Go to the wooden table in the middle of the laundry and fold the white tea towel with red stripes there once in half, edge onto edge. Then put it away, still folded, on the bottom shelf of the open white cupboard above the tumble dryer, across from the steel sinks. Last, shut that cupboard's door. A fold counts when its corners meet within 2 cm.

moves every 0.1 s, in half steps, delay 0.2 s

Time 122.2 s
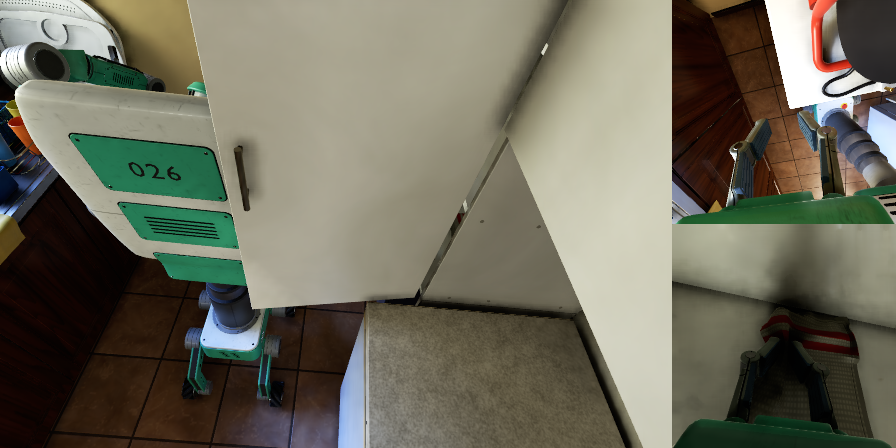C549 R710725460581558494493500400012e584677449 L363711529500600500600500493036e332612464

hold
hold
R498504496499500502490
hold
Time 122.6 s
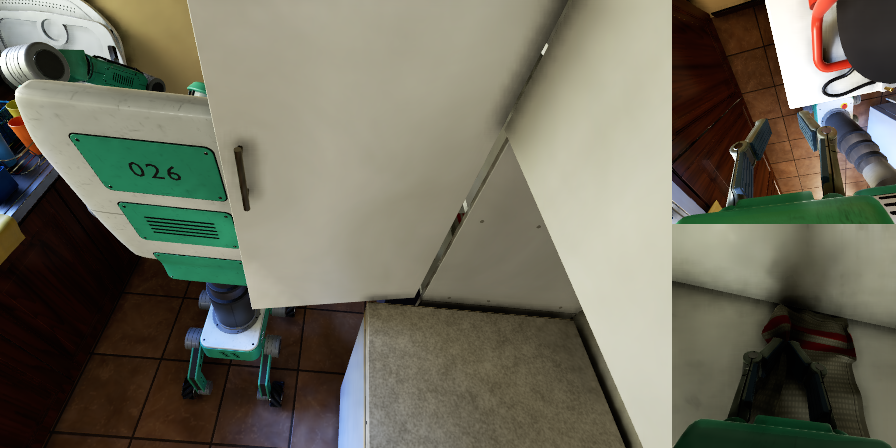C549 R710725460581558495493501400005e584677449 L363711529500600500600500493036e332612464

R496506495
hold
hold
R498494496500500500500
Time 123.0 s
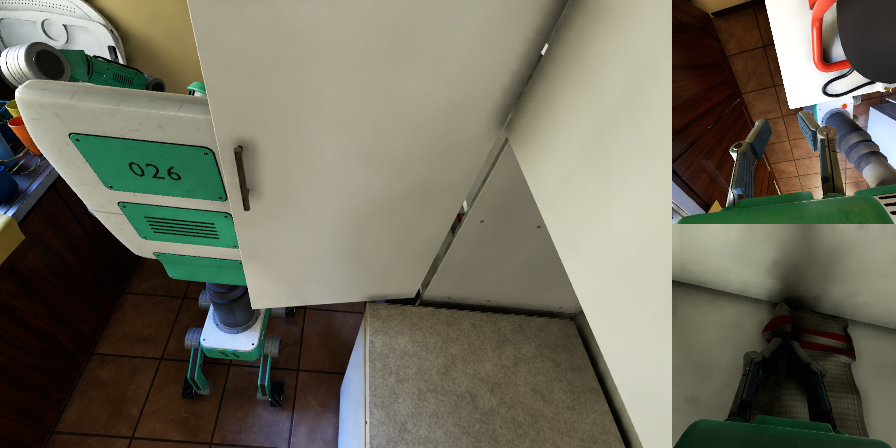C549 R710725460581558495493500400004e584677449 L363711529500600500600500493036e332612464

R495488493501502498500
R492476493501502494500
R490464497499500490500
R486454501498500487500
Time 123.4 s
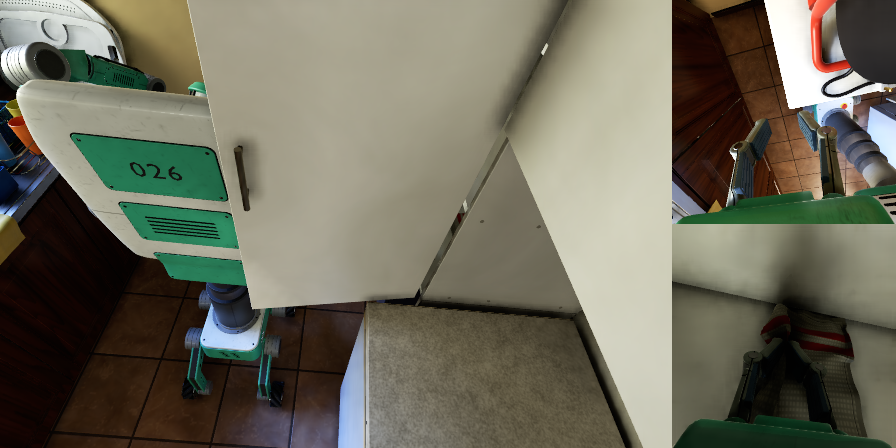C549 R710725459582558494493501400004e584675449 L363711529500600500600500493036e332612464

R484454500498500487500
R487460499500502488500
R489470499499502490500
R493482496
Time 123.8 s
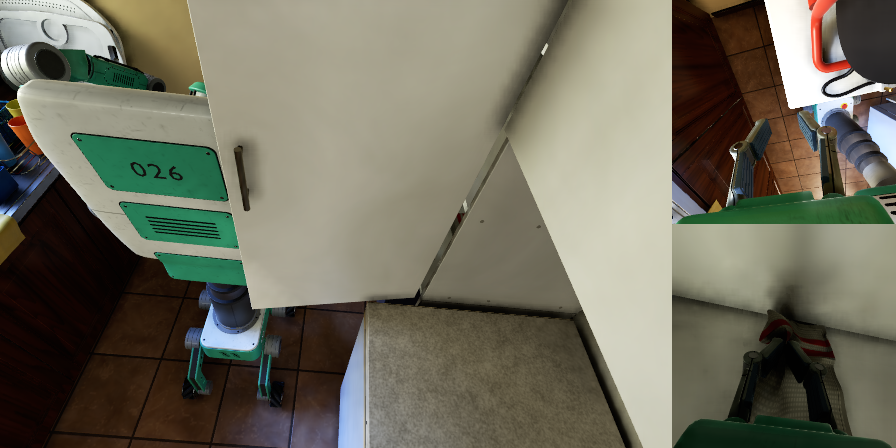C549 R708717460586550494493500400004e580667453 L363711529500600500600500493036e331612464

hold
hold
R498496499
hold
